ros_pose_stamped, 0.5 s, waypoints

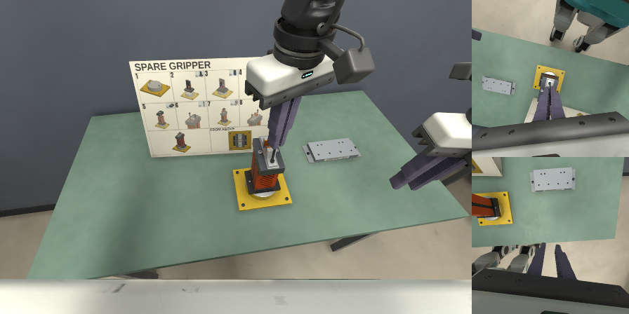R 335 -349 1003, 0 0 -100, -6 -100 0, 24. L 395 -80 1065, 0 0 -100, -50 87 0, 4. Base. Head 0 54. Camera 143 0 1359, 58 0 -81, 0 -100 0
right_pose: {position: {x: 0.3347, y: -0.3487, z: 1.0030}, orientation: {x: 1.000, y: -0.031, z: 0.002, w: 0.000}}
right_gripper: {position: 0.0245}
left_pose: {position: {x: 0.3954, y: -0.0797, z: 1.0652}, orientation: {x: 0.258, y: -0.966, z: 0.002, w: 0.001}}
left_gripper: {position: 0.0044}
base: {forward: 0.0000, left: 0.0000, turn_left: 0.000}
head: {pan: 0.001, tilt: 0.949}

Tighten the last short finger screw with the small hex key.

left_pose: {position: {x: 0.3948, y: -0.0784, z: 1.0650}, orientation: {x: 0.520, y: -0.854, z: 0.001, w: 0.000}}
left_gripper: {position: 0.0000}
head: {pan: 0.002, tilt: 0.947}
